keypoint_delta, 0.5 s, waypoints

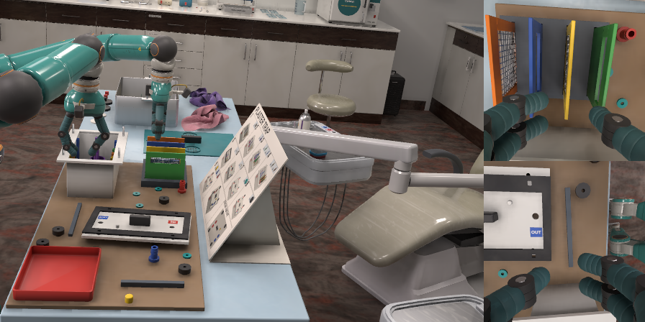R -322 521 1300, -4 100 1, -99 -4 -11, 24, tips 0 -21 145, 12 20 147, -12 20 146. L -182 561 1593, -1 100 0, 12 0 -99, 35, tips 0 30 146, 12 -22 147, -12 -22 147. Base. Camera 720, 4 37 93, 99 -10 0

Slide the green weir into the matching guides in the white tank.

R500500501504501499495501498t500500500 L548518461498499522504499478t500483496i500510497m500510497
